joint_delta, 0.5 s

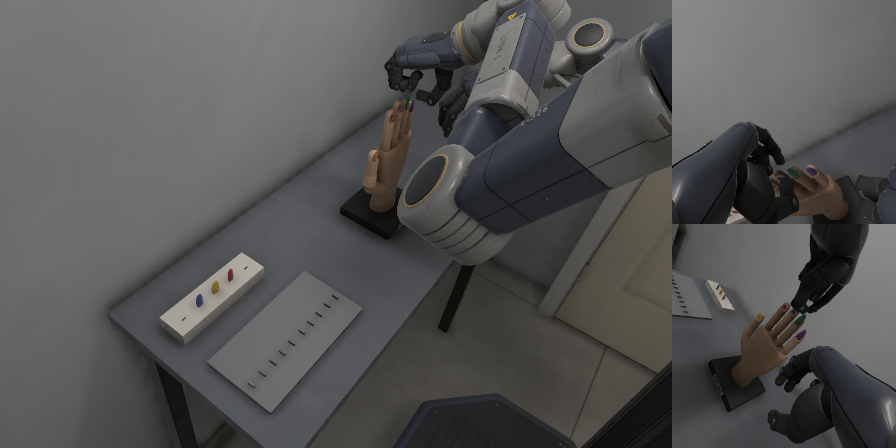R joints 11 -17 10 109 50 -64 -67, 386 -186 167, 24 14 -96, 78 56 28, 30, tips 15 24 124, 24 69 125, 6 69 125, -10 40 66, -21 39 59. L joints -10 35 -61 90 -12 -92 74, 454 -92 247, 14 -5 -99, -99 -10 -14, 8, tips 18 -31 106, 18 -63 108, 7 -44 70, -10 -41 60, -22 -40 55. Torso joints 745. Base. Camera 153 576 650, 38 -61 -69, -80 -59 9

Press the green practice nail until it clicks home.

R500500500500500500500501t500500500i500500500m500500500r500500500l500500500 L491492497517491480506499t500500500i500500500m500500505r500502506l500500505 B500500500
